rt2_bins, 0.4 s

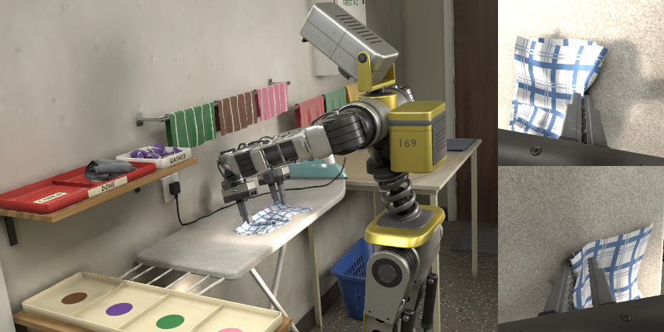R 479 -159 903, -23 9 -97, -97 0 23, 19. L 491 37 903, -28 9 -96, 96 0 -28, 2. Base. Camera -519 1483 1513, 55 -80 -24, -84 -54 -10

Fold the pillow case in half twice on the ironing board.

0 131 126 130 118 98 130 186 129 131 149 111 110 111 208 128 128 128
